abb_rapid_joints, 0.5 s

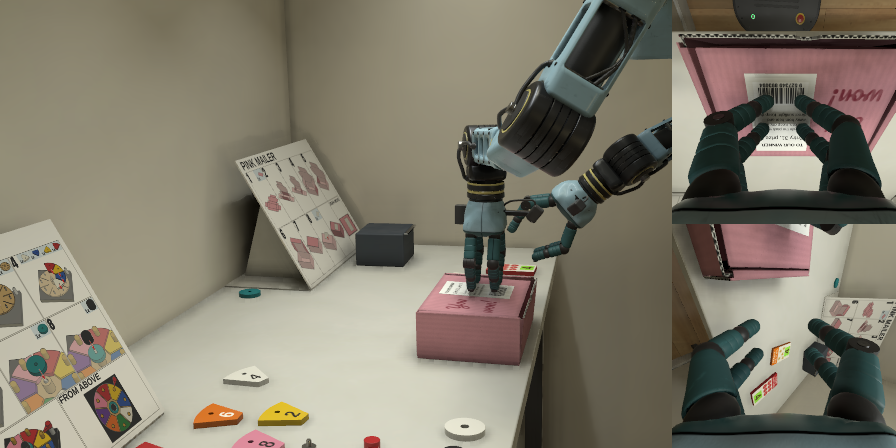R joints -45 21 -35 119 119 41 -110, 273 -115 929, 77 3 -64, 64 3 77, 49, tips 18 -33 131, 19 33 131, -19 33 131, -19 -33 131. L joints 27 23 -74 98 32 -85 -19, 322 43 894, 1 0 -100, -3 100 0, 20, tips 18 18 132, 19 -18 131, -19 -25 133, -19 23 132. Torso joints 907. Base. Camera 87 1365 1263, 34 -92 -20, -94 -34 -4
T_ROB_R: MoveAbsJ [-44.6,20.6,-35.3,118.6,118.6,40.8,-110.3], vmax, fine, tool0;
T_ROB_R: g_MoveTo 49.1;
T_ROB_R: Set_thumb [18.5,-32.5,131.1];
T_ROB_R: Set_index [18.6,32.8,131.1];
T_ROB_R: Set_middle [-18.6,32.7,130.9];
T_ROB_R: Set_ring [-18.6,-32.7,131.0];
T_ROB_L: MoveAbsJ [27.3,22.9,-73.8,98.1,31.9,-84.9,-19.1], vmax, fine, tool0;
T_ROB_L: g_MoveTo 20.4;
T_ROB_L: Set_thumb [18.4,18.3,131.5];
T_ROB_L: Set_index [18.6,-18.3,131.0];
T_ROB_L: Set_middle [-18.6,-25.3,132.6];
T_ROB_L: Set_ring [-18.6,22.6,132.2];
Set_torso [906.6];
Set_base [0.0,0.0,0.0];

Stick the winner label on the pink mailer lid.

T_ROB_R: MoveAbsJ [-44.5,20.6,-35.3,118.5,118.7,40.8,-110.4], vmax, fine, tool0;
T_ROB_R: g_MoveTo 49.3;
T_ROB_R: Set_thumb [18.4,-32.7,131.1];
T_ROB_R: Set_index [18.6,32.8,131.4];
T_ROB_R: Set_middle [-18.6,33.0,130.8];
T_ROB_R: Set_ring [-18.6,-32.8,131.1];
T_ROB_L: MoveAbsJ [26.5,23.2,-74.6,98.1,30.1,-83.6,-18.3], vmax, fine, tool0;
T_ROB_L: g_MoveTo 20.8;
T_ROB_L: Set_index [18.6,-17.8,131.2];
T_ROB_L: Set_middle [-18.6,-17.4,130.7];
T_ROB_L: Set_ring [-18.6,18.0,131.3];
